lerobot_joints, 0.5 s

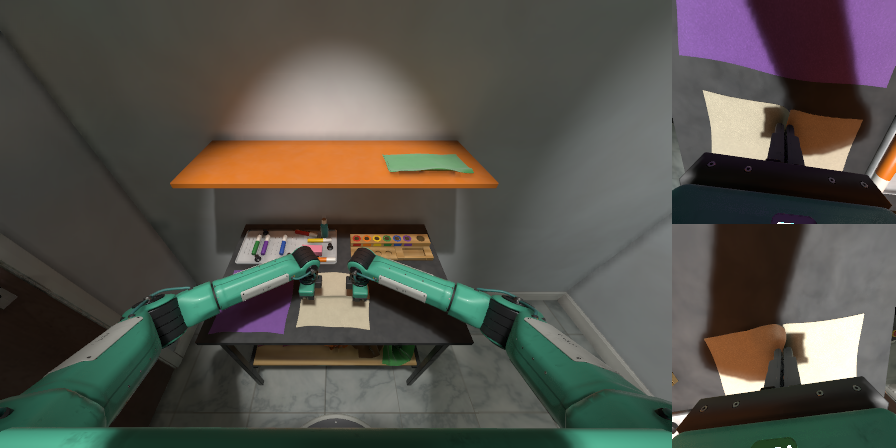R joints 46 22 -74 84 -130 84 150, 554 -78 13, 0 0 -100, -100 3 0, 2. L joints 46 24 -73 84 -129 83 145, 560 93 13, 0 0 -100, 100 -4 0, 2. Torso joints 755. Base. Head 0 43. Camera 137 0 771, 73 0 -68, 0 -100 0
{"right_j1.pos": 46.1, "right_j2.pos": 22.0, "right_j3.pos": -73.6, "right_j4.pos": 84.2, "right_j5.pos": -129.9, "right_j6.pos": 83.5, "right_j7.pos": 150.4, "right_grip.pos": 2, "left_j1.pos": 46.4, "left_j2.pos": 23.6, "left_j3.pos": -73.5, "left_j4.pos": 84.1, "left_j5.pos": -129.1, "left_j6.pos": 82.7, "left_j7.pos": 144.8, "left_grip.pos": 2, "t1.pos": 754.5, "forward.pos": 0.0, "left.pos": 0.0, "turn_left.pos": 0.0, "pan.pos": 0.1, "tilt.pos": 42.9}

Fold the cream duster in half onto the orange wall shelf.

{"right_j1.pos": 48.2, "right_j2.pos": 23.2, "right_j3.pos": -72.2, "right_j4.pos": 88.7, "right_j5.pos": -127.9, "right_j6.pos": 87.8, "right_j7.pos": 151.5, "right_grip.pos": 1, "left_j1.pos": 48.2, "left_j2.pos": 24.9, "left_j3.pos": -72.1, "left_j4.pos": 89.0, "left_j5.pos": -127.6, "left_j6.pos": 87.2, "left_j7.pos": 147.3, "left_grip.pos": 0, "t1.pos": 754.4, "forward.pos": 0.0, "left.pos": 0.0, "turn_left.pos": 0.0, "pan.pos": 0.3, "tilt.pos": 42.9}
